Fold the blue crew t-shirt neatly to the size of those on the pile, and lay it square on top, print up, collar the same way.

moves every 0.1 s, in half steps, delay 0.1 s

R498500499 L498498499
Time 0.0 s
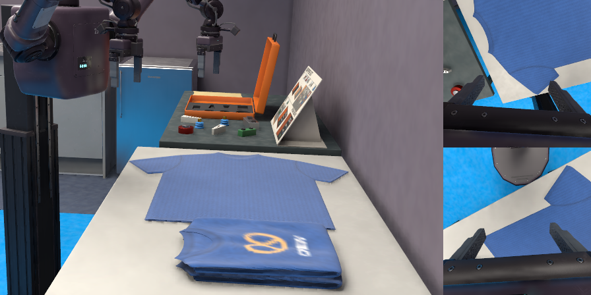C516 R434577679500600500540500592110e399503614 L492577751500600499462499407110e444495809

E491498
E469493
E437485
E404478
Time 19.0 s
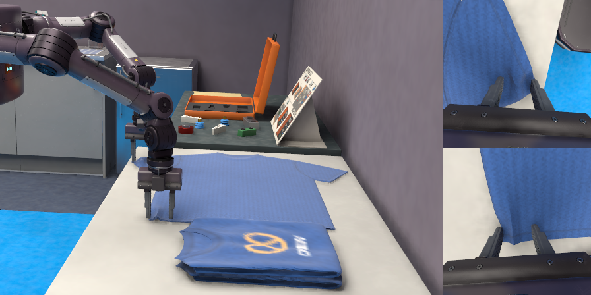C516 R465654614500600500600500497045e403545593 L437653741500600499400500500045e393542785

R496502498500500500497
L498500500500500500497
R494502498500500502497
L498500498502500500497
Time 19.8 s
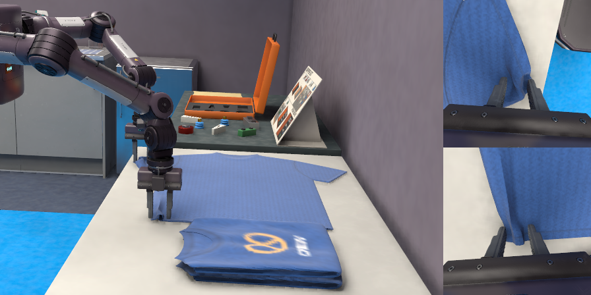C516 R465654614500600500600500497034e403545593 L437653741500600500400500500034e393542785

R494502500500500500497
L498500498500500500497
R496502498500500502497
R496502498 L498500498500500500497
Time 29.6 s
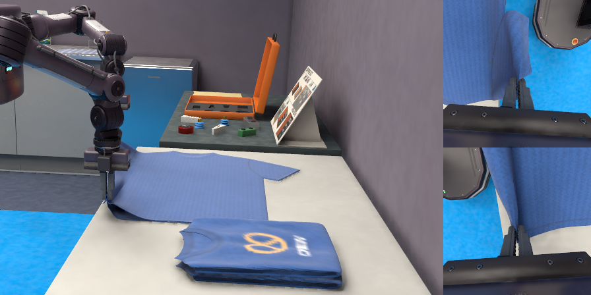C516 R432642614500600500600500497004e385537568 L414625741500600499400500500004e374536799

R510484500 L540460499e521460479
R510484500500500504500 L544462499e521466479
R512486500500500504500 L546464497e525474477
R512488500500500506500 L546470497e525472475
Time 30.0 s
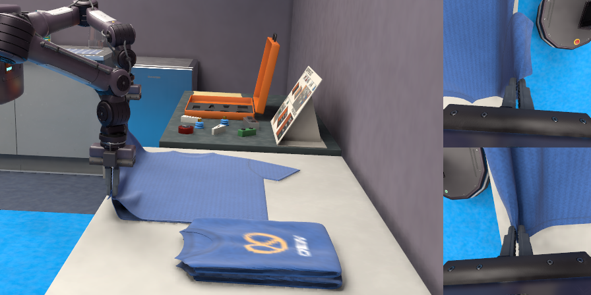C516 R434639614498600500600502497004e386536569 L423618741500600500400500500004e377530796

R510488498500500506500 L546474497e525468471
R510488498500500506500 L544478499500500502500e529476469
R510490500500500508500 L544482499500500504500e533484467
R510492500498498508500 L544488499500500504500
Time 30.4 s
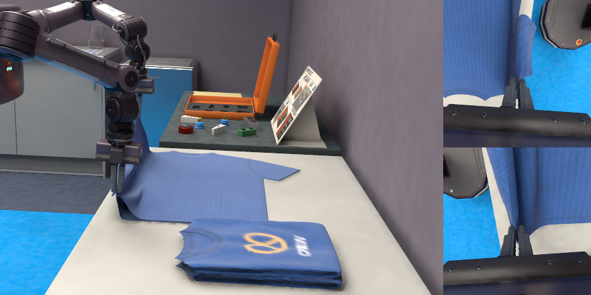C516 R437636613493600500600507497004e389535572 L434613741498600499400498500004e382524790

R510494500498500508500 L542492499500500504500
R508494500500500510500 L540494499500500504500
R506496498500500510500 L538498497500500504500
R506500498500500508500 L536502497500500504500
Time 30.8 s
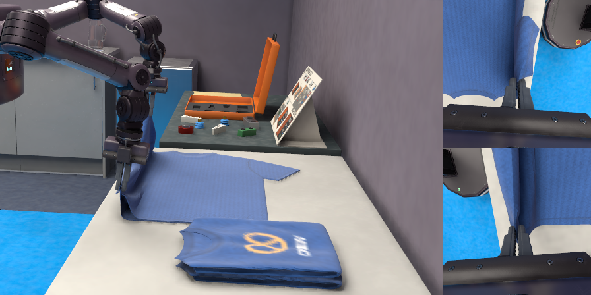C516 R440635613485599500599515498004e393535577 L444611740495600499400495500004e389522783

R506502500500500510500 L534506497500500504500
R506504500500500510500 L532508499500500504500
R506504500500500508500 L532512499500500504500
R504504500500500508500 L530512497500500504500
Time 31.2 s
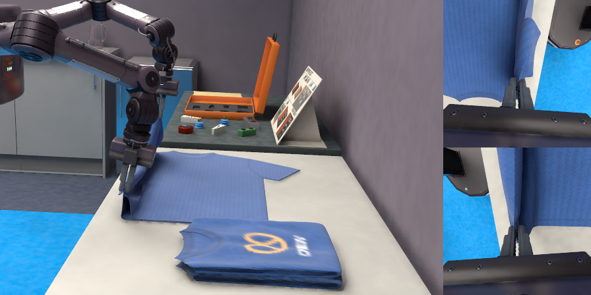C516 R442636613478597500597522497004e397536583 L453614740490600499400490500004e397524774

R504504500500500510500e523504541 L528512497500500504500
R504506500500500508500e523500545 L526514499500500504500
R504506500500500506500e519502539 L522516499500500504500
R502506498498500508500e519512537 L522514499500500504500
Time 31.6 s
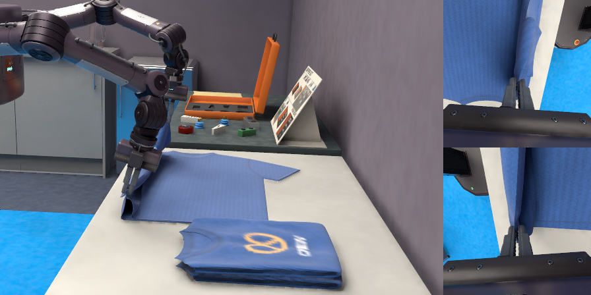C516 R443638613472596501596528498004e400536588 L459617739487599500401487500004e401525768

R502506498498500506500e517518534 L520514499500500504500
R502508500500500506500e515514532 L518516500500500504500
R500506500500500506500e515512536 L514514500
Re511510524 L508506498502500502500
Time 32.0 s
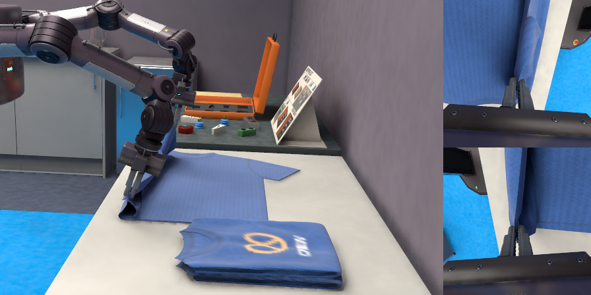C516 R445640613466594500594534497004e404538596 L464621739483599499401483500004e406529759

hold
R496500498
hold
hold
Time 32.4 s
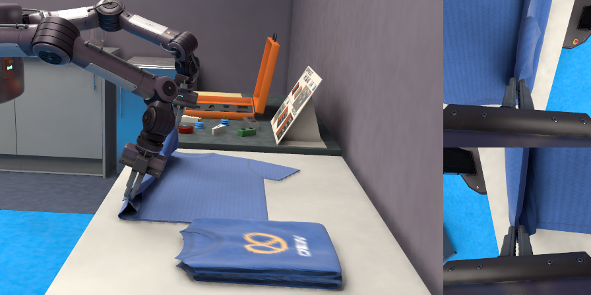C516 R445640613466594500594534497004e404538596 L465621739483598500402483500004e407530757

hold
L496500502
L494500502
hold
hold
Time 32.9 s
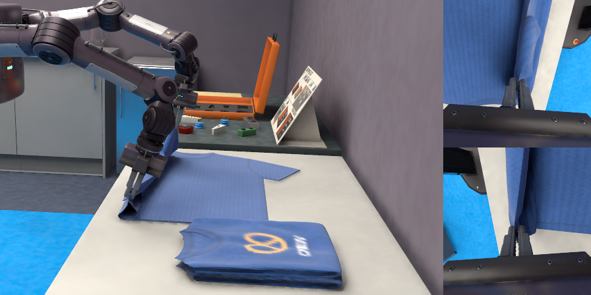C516 R445640613466594500594534497004e404538596 L465621739483598500402483500004e407530757

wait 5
R494498500 L494498500
R492498500 L492498500 B502500500
R490498500 L490498500 B503500500
R490498500 L490500500 B504500500
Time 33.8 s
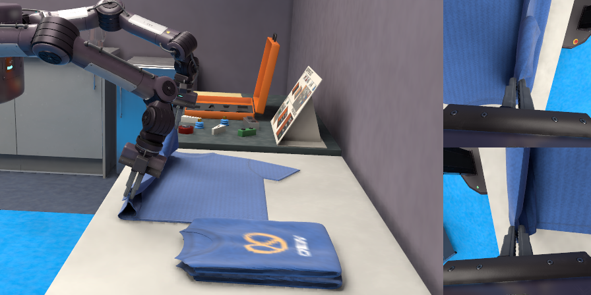C516 R444640613466594500594534497004e404538595 L464621739483598500402483500004e407529758

R488498498 L486500500 B505500500
R486498498 L484498500 B506500500
R482500500 L482498500 B507500500
R480500501 L480498501 B508500500
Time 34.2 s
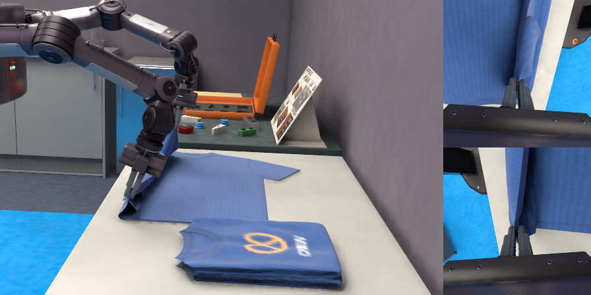C516 R445640613466594500594534497004e405538593 L464621739483598500402483500004e408529761

R478498501 L480498501 B509500500
R478498501 L478498501 B510500500
R476498501 L474498501 B511500500
R474498501 L474500501 B511500500
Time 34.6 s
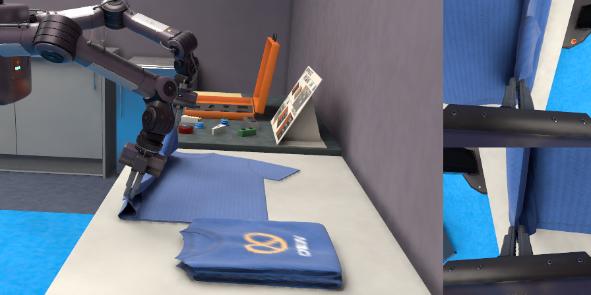C516 R444640613466594500594534497004e407537589 L464621739483598500402483500004e410528765

R472498499 L472498501 B512500500
R470498499 L470498501 B513500500
R470498501 L470498501 B514500500
R470500501 L470500501 B514500500
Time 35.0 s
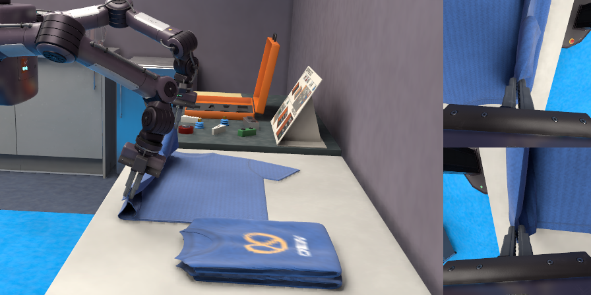C516 R444639613466594500594534497004e410536584 L464621739483599500401483500004e413527770

R468500501 L468500501 B515500500
R466498501 L466498501 B515500500
R466498501 L466496501e486494514 B516500500
R464500499 L464498501 B516500500
